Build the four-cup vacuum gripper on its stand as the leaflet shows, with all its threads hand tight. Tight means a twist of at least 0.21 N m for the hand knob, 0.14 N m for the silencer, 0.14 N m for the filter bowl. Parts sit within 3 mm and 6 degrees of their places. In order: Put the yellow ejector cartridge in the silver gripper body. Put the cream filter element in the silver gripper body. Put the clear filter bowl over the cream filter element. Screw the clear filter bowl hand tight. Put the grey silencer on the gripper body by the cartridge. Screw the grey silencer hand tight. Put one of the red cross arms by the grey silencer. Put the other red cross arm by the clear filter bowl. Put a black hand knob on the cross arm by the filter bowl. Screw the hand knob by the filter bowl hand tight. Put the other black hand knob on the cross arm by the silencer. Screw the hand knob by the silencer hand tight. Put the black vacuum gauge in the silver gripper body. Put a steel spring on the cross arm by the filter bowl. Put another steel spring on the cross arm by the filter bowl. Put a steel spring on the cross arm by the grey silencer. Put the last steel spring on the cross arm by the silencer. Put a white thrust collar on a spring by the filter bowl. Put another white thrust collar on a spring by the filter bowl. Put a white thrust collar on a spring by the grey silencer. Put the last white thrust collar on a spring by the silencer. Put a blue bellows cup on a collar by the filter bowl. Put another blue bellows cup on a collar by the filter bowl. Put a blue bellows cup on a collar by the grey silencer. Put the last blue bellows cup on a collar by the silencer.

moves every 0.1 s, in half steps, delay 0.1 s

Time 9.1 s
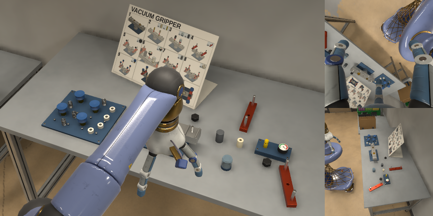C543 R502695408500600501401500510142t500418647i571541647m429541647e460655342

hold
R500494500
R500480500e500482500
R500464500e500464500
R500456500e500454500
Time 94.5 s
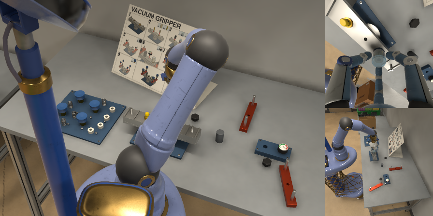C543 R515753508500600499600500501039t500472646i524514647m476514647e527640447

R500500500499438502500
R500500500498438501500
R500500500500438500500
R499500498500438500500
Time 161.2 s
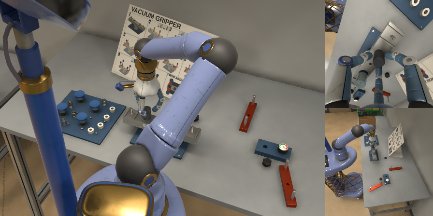C543 R490753520500600500521500598036t500474646i523513647m477513647e536655463

R502500499499390498500
R500500500499390498500
R500500500500388500500
R500500500500390500500
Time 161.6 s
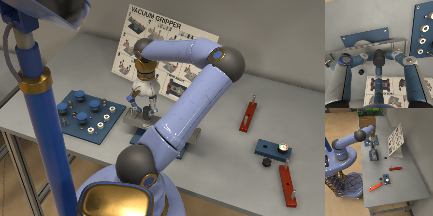C543 R490753521501600500444501583036t500474646i523513647m477513647e542663464

R500500500500390500500e523542508
R500500500500390500500e521542508
R502500501500392500500e519538507
R500500500499392498500e515534508
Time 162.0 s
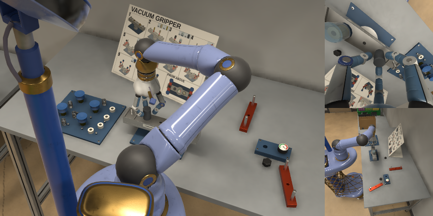C543 R489753521500600501401500516036t500474646i523513647m477513647e547671465

R500502500499390498500e513534509
R498500501500390500500e507518504
R500500500500392500500e500502500
R501500502502390499500e502504499
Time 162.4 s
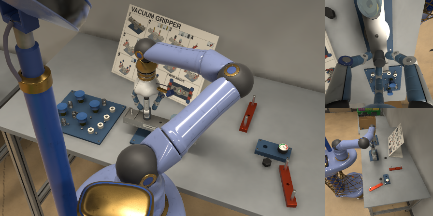C543 R488753520500600501419500441036t500474646i523513647m477513647e550677466

R500500500500390500500e498494499
R500498500500390500500
R498498501500402500500e500500500
R498500501500424500500e498490499
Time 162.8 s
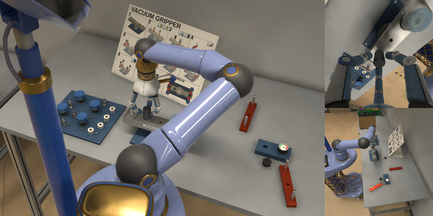C543 R488753519499600501487501401036t500474646i523513647m477513647e550677466

R500500500500452500500e497488497
R499500498500478500500
hold
hold
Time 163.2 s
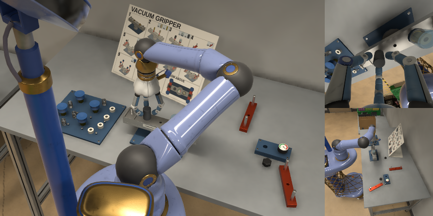C543 R488753519499600500516500401036t500474646i523513647m477513647e549676466

Rt500504501i495497500m504497500
hold
Rt500505500i495497500m504497500
Rt500506500i495497500m505498500
Rt500506500i499499500m501500500
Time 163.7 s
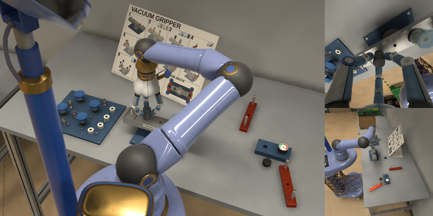C543 R488753518499600500516500401028t500478647i519510647m480511647e549676466

Rt500505500
Rt500503498i493497497m506497497
R500500500t500506496i488493494m511493495
Rt500509495i484491492m515491493
Ri486492492
Ri486492493
Rm514493494
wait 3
R500498500500510500500
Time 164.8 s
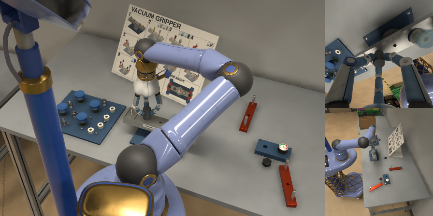C543 R488754518499600500516500401023t500481646i517510647m482510647e549676466

R500498500500524500500
R500500500500546500500
R502498499502566499500
R502498499502584499500
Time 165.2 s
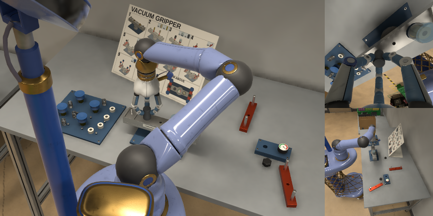C543 R488754519499600500498500400022t500481646i517509647m483511647e549674466

R502498499500596500500
R500498500500602500500i485494493m512492493e484472496
R500498500500602500500
R500498500500602500500
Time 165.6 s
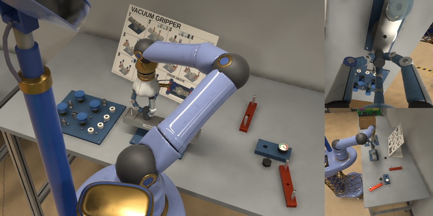C543 R488754519500600501436501423023t500481646i517509647m483511647e545668465

R500498500500602500500
R500498500500602500500
R500498500500602500500
R500498500500600500500
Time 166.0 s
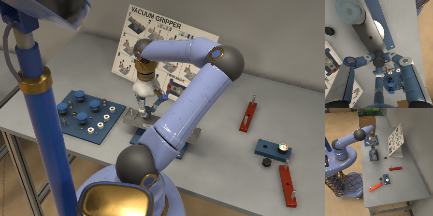C543 R488754520501600501401501487022t500481646i517509647m483511646e540661464

R502498499500602500500
R502498499500602500500
R500498500500602500500
R500498500500602500500
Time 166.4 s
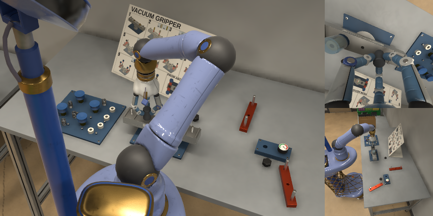C543 R489754521501600500418501558022t500481646i517509647m483511646e534654463

R500498500500602500500i485495493m511491494
R500498500500602500500
R500498500500602500500
R502498499502604499500
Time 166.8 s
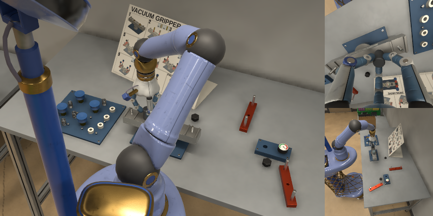C543 R490754520501600499479501598022t500481646i517509647m482510646e527648462

R500500500502602499500
R500500500500602500500e485490498
R500498500500602500500e500500500
R500498500500602500500e504502499
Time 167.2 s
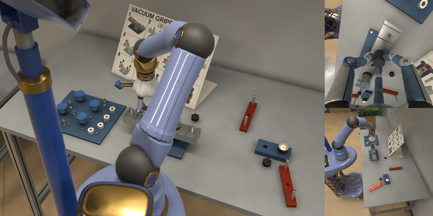C543 R490754519500600499551501586022t500481646i517510647m482510646e521644461

R500498500500602500500e502500499
R500500500500602500500e500498500
R500500500500600500500e499498498
R502500499500592500500e497498497
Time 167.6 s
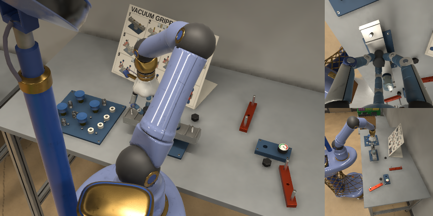C543 R490754518500600499596501528022t500481646i516510647m482510646e521644461

R502500499500580500500e499498498
R500500500500556500500t500510495m513493494e496496499
R500498500500536500500e493496498
R500498500500518500500
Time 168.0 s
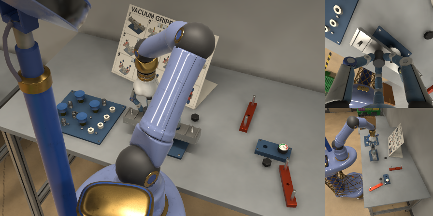C543 R489754518499600499596501472022t500481646i516510647m482510646e521644461

hold
hold
hold
hold
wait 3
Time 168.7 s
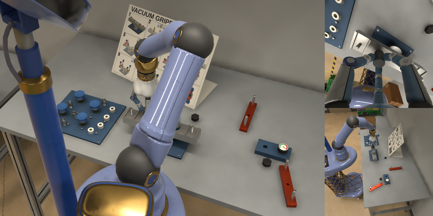C543 R489754518499600499593501464024t500481646i517510647m482510647e520643461

Rt500505498i493497497m507496497
Rt500499500i499500500m501500500
Ri501500500m499500500
R500498500t500499500i501501500m499501500
Rt500498500i502501500m498501500
Rt500497500i502502500m498501500
Rt500495500i504503500m497502500
hold
Rm499501500
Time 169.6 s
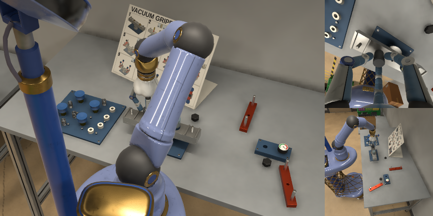C543 R489754518499600499593501464033t500476647i521512647m478512647e520643461

hold
R500500500500488500500
R500500500500466500500i500500499
R500500500500438500500
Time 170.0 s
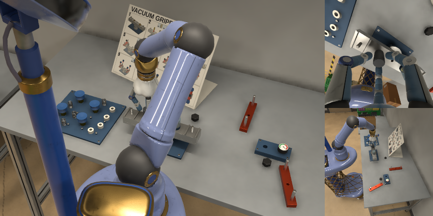C543 R489754518499600499596501471036t500474647i522513647m477513647e520643461

R500500500500412500500
R502500499500396500500
R501500498500392500500
R499500498500390500500
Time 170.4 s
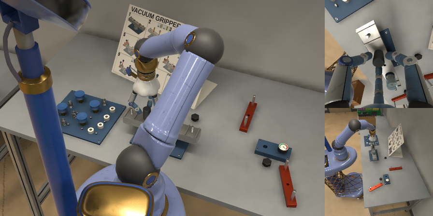C543 R490754519500600499594501535035t500474647i522513646m478513647e527648462

R500500500500390500500
R500500500500390500500
R499500498500390500500
R501500498500390500500
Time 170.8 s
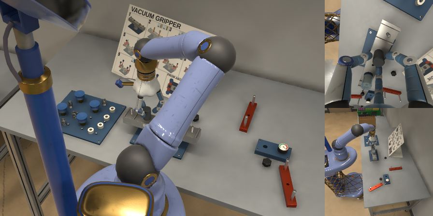C543 R491754519500600499540500592035t500474647i522513646m478513647e535654463

R502500499500392500500
R502500499500392500500
R500500500499390498500
R500500500499390498500e526542511
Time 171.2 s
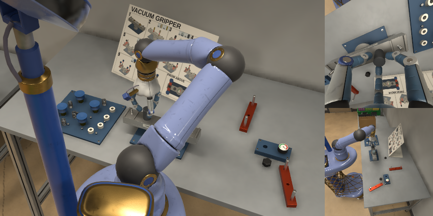C543 R490753520501600500461500592035t500474647i522513646m478513647e541662463

R500500500500390500500
R500502500500390500500
R500500500499390498500
R500500500499392498500e515536508
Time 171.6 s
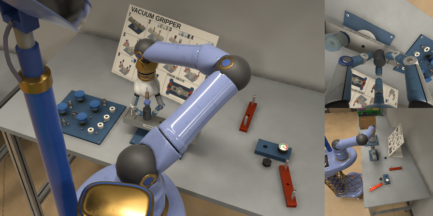C543 R489754521501600501407500536035t500474647i522513646m478513647e547670465

R501500502500390500500e517538507
R500500500500390500500
R500500500500390500500e502506499
R500500500500392500500e500504500
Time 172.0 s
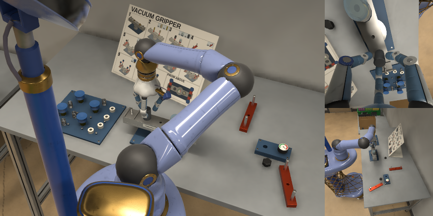C543 R488754520500600501409500458035t500474647i522513646m478513647e550677466

R500498500500392500500e502504499
R500500500500390500500e500498500
R500500500502388499500e501502502
R498500501502402499500e498494499
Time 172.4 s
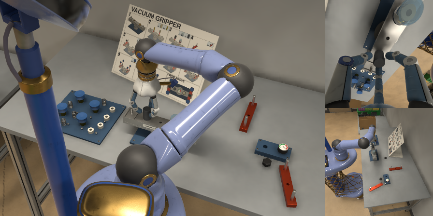C543 R488754519499600501468500405035t500474647i522513646m478513647e550677466

R501500502500424500500e496492499
R500500500500452500500
R500500500500478500500
hold
